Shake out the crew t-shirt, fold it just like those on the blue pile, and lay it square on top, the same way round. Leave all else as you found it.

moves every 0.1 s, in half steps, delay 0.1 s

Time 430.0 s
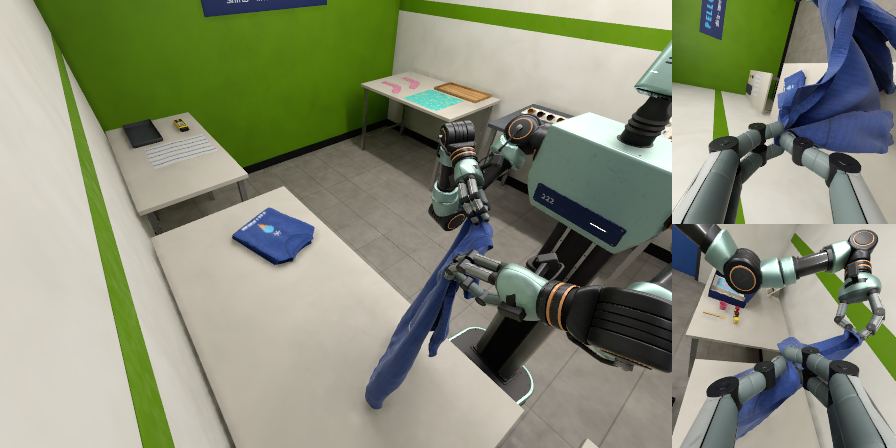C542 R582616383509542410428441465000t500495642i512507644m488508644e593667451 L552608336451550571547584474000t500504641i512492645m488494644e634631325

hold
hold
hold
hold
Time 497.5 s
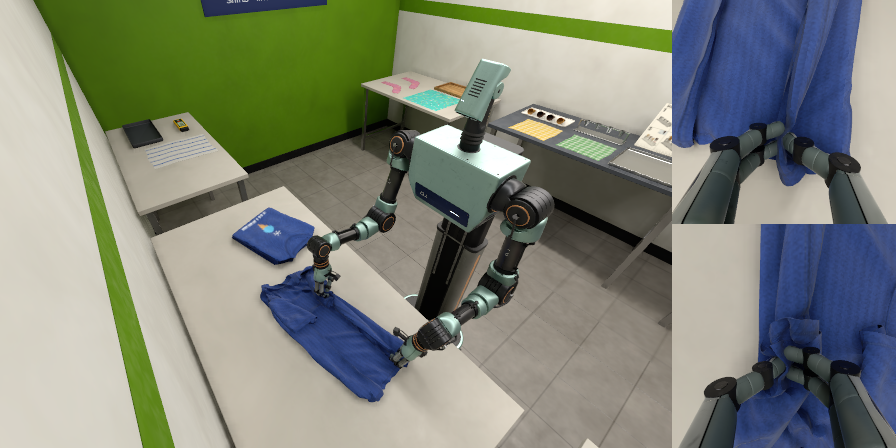C542 R488766440510598484445492417000t500493642i512508644m488508644e546714497 L552768374465592515555508583000t500505642i512493645m488491645e637718412

R496498492505500496500t500499500i500501500m500501500 L496502492509500494500t500509503i500494501m500496501
R496498492t500487503i500511502m500511502 L494500491t500516503i500488501m500490501
R496496492500500500500t500488503i500510502m500509502 L496498489500500500500t500512503i500492501m500494502
R496496492497500500500t500481503i500516502m500515502 L496494489496500502500t500513501i500489501m500490501
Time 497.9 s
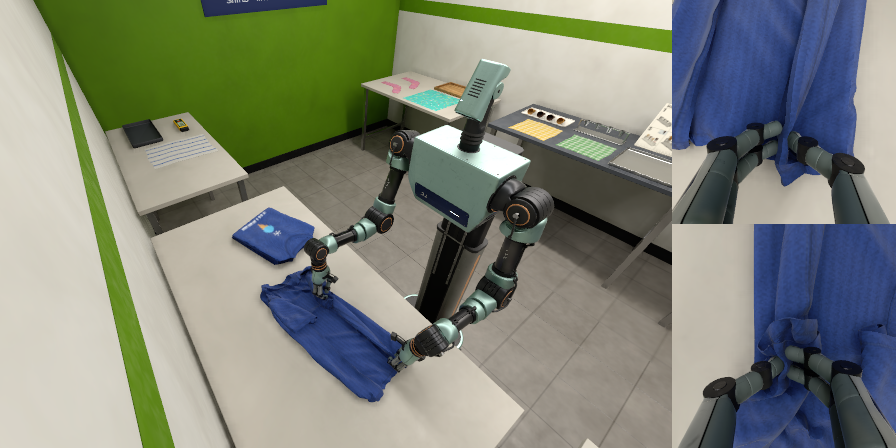C542 R487766438512598487444496417008t500487643i512513645m488513645e543712494 L550769372468593520555501584013t500516645i512485646m488485646e633717407

R494496491496500502500t500493501i500506501m500506501 L493494490495500504500t500504500i500496500m500496500
R494496491496500502500t500490501i500510501m500510501 L491496488495500504500t500507500i500492500m500492500
R493496490496500502500t500497500i500504500m500504500 L490496487495500504500t500502500i500497500m500497500
R492492487495500504500t500493500i500507500m500508500 L490494483494500505500t500506500i500493500m500493500
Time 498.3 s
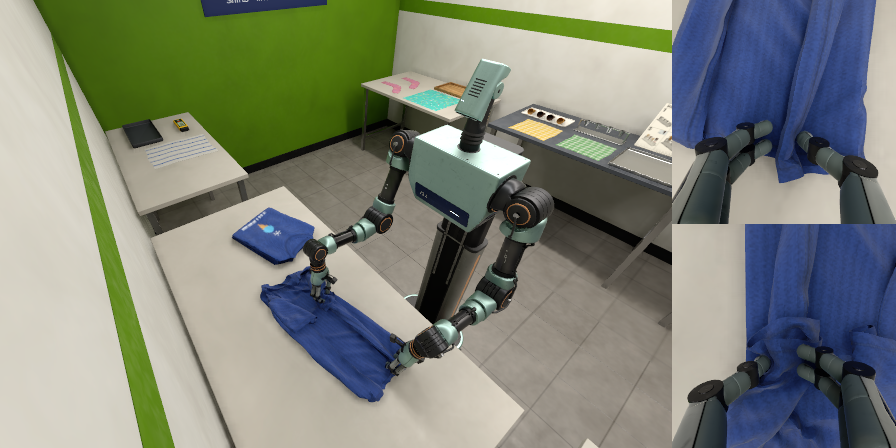C542 R486766436511598486444494417030t500476645i512523647m488522646e542712493 L549768370466593517555504584027t500523646i512479647m488479647e633717407

R489490484494500505500t500497500i500503500m500504500 L488494479491500506500t500503500i500497500m500497500
R489490482491500506500t500495500i500506500m500506500 L487494478490500507500t500505500i500494500m500494500
R489486484491500506500i500504500 L486488482491500506500i500497500m500497500
R494462501493506502500t500497500i500504500 L479466492493506502500t500504500i500496500m500496500
